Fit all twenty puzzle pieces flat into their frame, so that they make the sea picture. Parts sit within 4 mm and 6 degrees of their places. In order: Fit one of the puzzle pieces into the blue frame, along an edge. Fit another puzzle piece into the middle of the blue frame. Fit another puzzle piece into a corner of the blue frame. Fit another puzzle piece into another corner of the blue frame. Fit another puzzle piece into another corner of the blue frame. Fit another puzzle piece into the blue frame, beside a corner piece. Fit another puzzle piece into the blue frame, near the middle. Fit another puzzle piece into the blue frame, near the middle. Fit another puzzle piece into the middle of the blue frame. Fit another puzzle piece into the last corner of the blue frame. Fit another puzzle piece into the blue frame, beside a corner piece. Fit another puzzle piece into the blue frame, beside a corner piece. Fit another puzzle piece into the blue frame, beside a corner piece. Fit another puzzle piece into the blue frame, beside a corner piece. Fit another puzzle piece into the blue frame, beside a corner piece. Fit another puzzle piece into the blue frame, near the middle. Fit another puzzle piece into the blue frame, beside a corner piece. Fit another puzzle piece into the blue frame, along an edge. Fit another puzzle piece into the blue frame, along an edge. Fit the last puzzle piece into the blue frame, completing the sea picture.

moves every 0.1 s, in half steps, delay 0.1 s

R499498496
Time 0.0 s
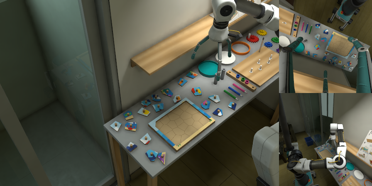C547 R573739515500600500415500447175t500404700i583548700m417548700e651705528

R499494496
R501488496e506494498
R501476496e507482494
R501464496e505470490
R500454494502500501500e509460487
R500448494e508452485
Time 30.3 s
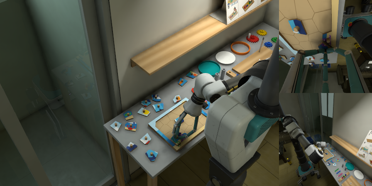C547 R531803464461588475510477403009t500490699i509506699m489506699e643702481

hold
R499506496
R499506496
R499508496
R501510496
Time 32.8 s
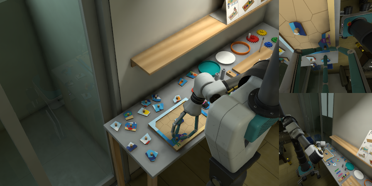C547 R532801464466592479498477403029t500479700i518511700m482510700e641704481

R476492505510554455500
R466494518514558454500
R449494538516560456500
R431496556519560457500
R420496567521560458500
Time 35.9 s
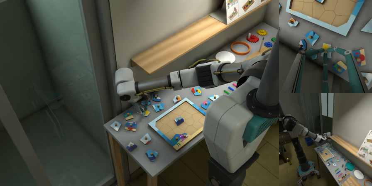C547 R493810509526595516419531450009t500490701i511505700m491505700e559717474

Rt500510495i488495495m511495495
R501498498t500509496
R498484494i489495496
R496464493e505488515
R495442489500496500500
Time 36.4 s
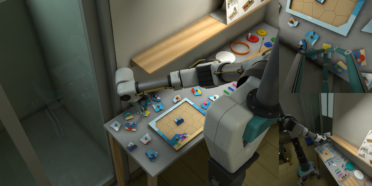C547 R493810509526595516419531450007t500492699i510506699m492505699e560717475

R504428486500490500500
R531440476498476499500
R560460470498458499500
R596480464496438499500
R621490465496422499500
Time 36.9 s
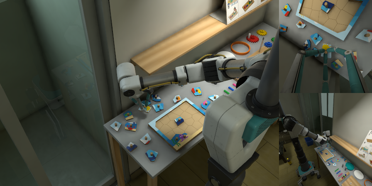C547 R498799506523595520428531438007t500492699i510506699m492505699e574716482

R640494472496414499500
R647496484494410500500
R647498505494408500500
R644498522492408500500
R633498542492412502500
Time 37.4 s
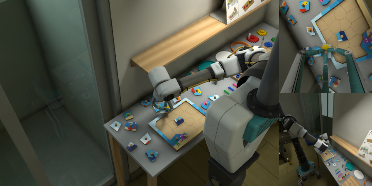C547 R525798504508596527478528406007t500492699i510506699m492505699e612708490

R616498556492418502500
R590508553494432502500
R563518544496450501500t500507498m511496496
R535524527499470502500
R515524514
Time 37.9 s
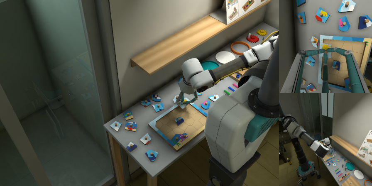C547 R545801514494597523526524406007t500492699i510506699m492505699e634695491

R505516503500494500500
hold
hold
hold
R499498498
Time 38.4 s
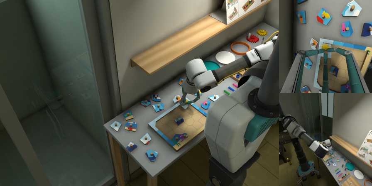C547 R546804515493597522530524408007t500492699i511506699m492505699e634695490

hold
R498498501498500499500
R495500504493502498500
R493500504491502496500
R494502502
R498502499
R499502498
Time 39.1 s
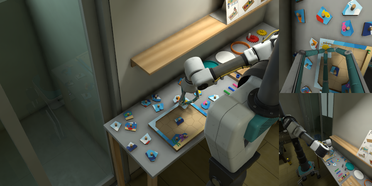C547 R545804516495598518530519406007t500492699i511506699m492505699e632695491

R499502496
R499506498
R499508498
R499510498
R499508498
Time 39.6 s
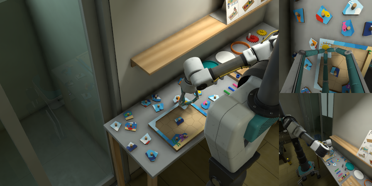C547 R545806516495598518530519406007t500492699i511506699m492505699e631696491

R500508500
hold
Rt500506498m512496495
hold
hold
R499500498t500503499i494497498m506498498
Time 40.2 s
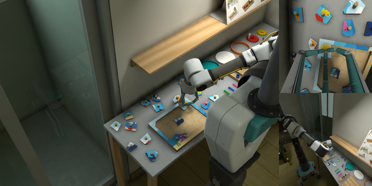C547 R545807516495598518530519406009t500491699i511506700m491506700e631697491

Rt500501500i500500501m500500501
Rt500499500i501500500m499500500
Rt500498500i501501500m499501500
Rt500497500i502501500m498501500
R501498498t500497500i503502500m498502500
R501490498t500493500i507504500m493504500
R501480498t500494500i507505500m492505500
R501468504t500495500i505503500m494503500
R503460512502500501500t500496500i501501500
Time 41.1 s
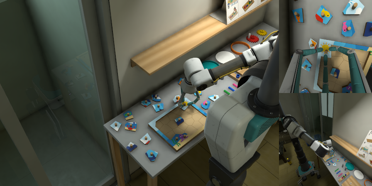C547 R546805516495598518530519406027t500482699i519511699m483510699e632696491

R513466536507500502500i499499500
R525476564511498503500e524470503
R538488595516496506500
R546496616519494507500
R553498630521494508500
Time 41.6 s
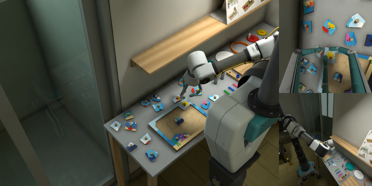C547 R551801531492596525531527409029t500479699i518510699m482510699e636691492

R554498634521494508500
R555498636523494508500
R553500632523494508500
R550502621521494508500
R542504602519496507500
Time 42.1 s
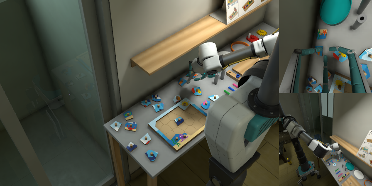C547 R561801560485591539532542415029t500479699i518510699m482510699e639689491

R529506571514496504500
R516506541509498504500
hold
R503500503
hold
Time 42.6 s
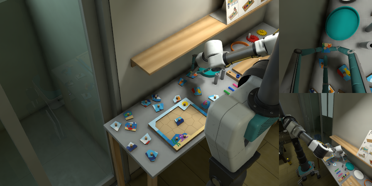C547 R564803570482588544533547418029t500479699i518510699m482510699e639690491

hold
R499496498
hold
hold
hold
R499494498
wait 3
R497508503
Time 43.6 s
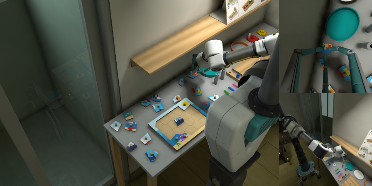C547 R564802570482588544532548418029t500479699i518510699m482510699e639690491

R494520508t500502500i498499500m502499500
R492532515t500504500i496498500m504498500
R490536515t500504500
R494532514t500504500i496498500m504498500
R494524508t500504500i496498500m504498500
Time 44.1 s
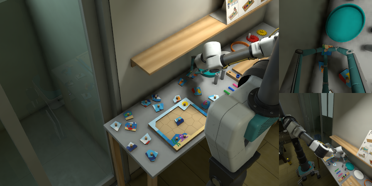C547 R563809574482588544533547418019t500484699i514508699m486508699e634694491

R497512505t500504500i496498500m504498500
R498504501t500504500i496498500m504497500
Rt500504500i496498500m503498500
Rt500499500i501501500m504498500
Rt500503499i496498499m504498499
R501498496t500506498i494497498m506497498
R504482491i493497498
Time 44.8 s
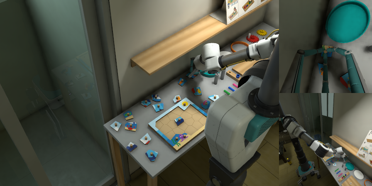C547 R563810575482588544533548418010t500488699i510505699m491505699e633695491

R505464482
R506438471502504499500
R507426458500510500500t500504498m506497497
R504436436500528500500
R499458413500546500500
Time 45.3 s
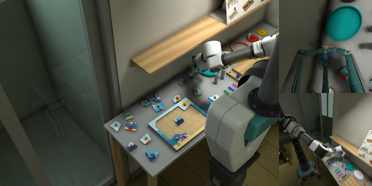C547 R564801570483588545530548417009t500489699i510506699m491505699e640689490

R494478381500568500500
R492488360500584500500e487534491
R492494346498594501500
R493496342500600500500
R495498341498602501500
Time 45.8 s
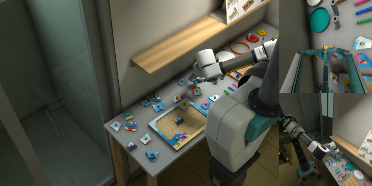C547 R565798545507588547484547413009t500489698i510506699m491505699e638696488

R495496341498602499500
R496496343498602499500
R496498343498600499500
R498498351498598499500
R501502360498592499500
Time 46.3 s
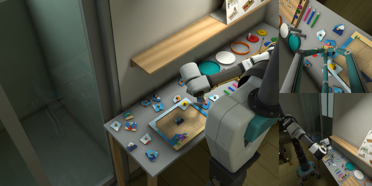C547 R566798512534589530430545445009t500489698i510506699m491505699e628710483

R500510387498576499500
R501520416498556499500t500503499i493496497e485534477
R502524451498534499500
R501524475
R501516489
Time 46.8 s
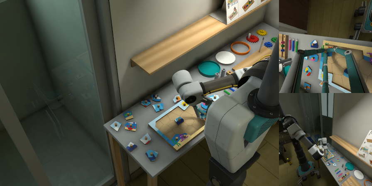C547 R567801492544589511413545479009t500489699i510505699m491505699e624718479

hold
hold
hold
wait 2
R499498502496506509500
R500498506494512516500
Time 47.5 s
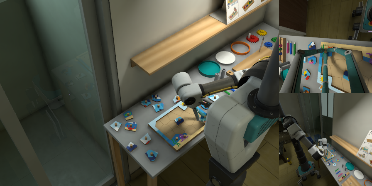C547 R567803491544589510413545480009t500489699i510505699m491505699e625718478

R500502508494512516500
R501506504
R498506499
hold
R499504498
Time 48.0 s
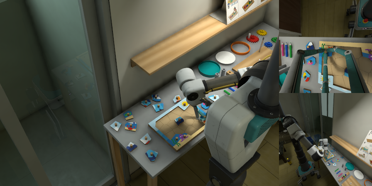C547 R567804492537593504409538484009t500489699i510505699m491505699e628716478

R499506498
R501510498
R501510498
R503510497
hold
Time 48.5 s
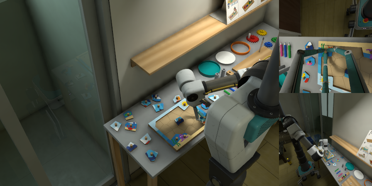C547 R567806492537593504409538484009t500489699i510505699m491505699e628717478

R501504496
hold
hold
hold
hold
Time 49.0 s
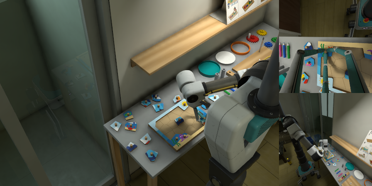C547 R567807492537593505409537484009t500489699i510505699m491505699e628717478

hold
hold
R501500498
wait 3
Rt500502500i497498499m503499499
Rt500499500i500500501m500500501
Ri501500500m499500500
Rt500498500i501501500m499501500
Rt500498500i502501500m498501500
R499496498t500497500i503502500m497502500
R499490498t500495500i507504500m492505500
R499480498t500495500i507505500m491506500
R499468502501500502500i504503500m495504500
R497462511501500504500t500498501m499501501
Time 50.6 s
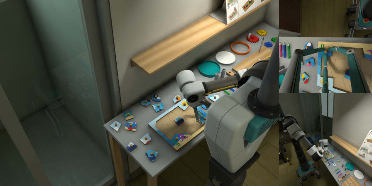C547 R567806492537593504409537484027t500481699i518510699m482510699e629716478

R492466538505498511500
R488476564508496521500
R482486595513494530500
R478492617517494537500
R476494630518494541500
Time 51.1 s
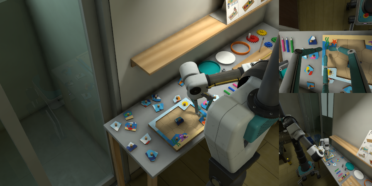C547 R564801504526596509405527484029t500480700i518510699m482511700e634710480

R475496636519494544500
R476496638521492544500
R476496638522492546500
R476498638522492546500
R477500636521494544500
